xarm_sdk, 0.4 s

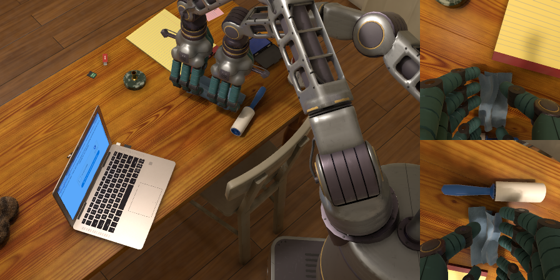R 600 465 58, 1 1 -100, -92 40 -1, 39, tips 0 -35 231, 37 32 234, 0 32 234, -37 32 234. L 661 594 58, 0 -2 -100, 92 -40 1, 42, tips 0 36 232, 37 -33 235, 0 -34 234, -37 -33 234. Camera -635 497 1679, 54 2 -84, 6 -100 2
right.set_servo_cartesian([600.0, 464.8, 58.5, -179.7, 0.6, -113.6])
right.set_gripper_position(166)
right.move_thumb(0.0, -35.3, 231.1)
right.move_index(36.8, 32.4, 234.2)
right.move_middle(0.0, 32.3, 234.2)
right.move_ring(-36.8, 32.3, 234.4)
left.set_servo_cartesian([661.2, 594.1, 58.0, 179.6, 0.8, 66.3])
left.set_gripper_position(175)
left.move_thumb(0.0, 36.3, 232.2)
left.move_index(36.8, -33.2, 234.5)
left.move_middle(0.0, -33.6, 234.4)
left.move_ring(-36.8, -33.2, 234.2)

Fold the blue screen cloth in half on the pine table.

right.set_servo_cartesian([603.9, 464.3, 34.6, -179.5, 0.3, -113.4])
right.set_gripper_position(102)
right.move_thumb(0.0, -22.7, 228.3)
right.move_index(36.9, 25.2, 232.6)
right.move_middle(0.0, 25.2, 232.7)
right.move_ring(-36.9, 24.9, 232.8)
left.set_servo_cartesian([663.6, 592.9, 34.4, 179.3, -0.1, 66.2])
left.set_gripper_position(145)
left.move_thumb(0.0, 29.7, 230.5)
left.move_index(36.9, -30.0, 234.3)
left.move_middle(0.0, -30.7, 234.2)
left.move_ring(-36.9, -30.3, 234.1)
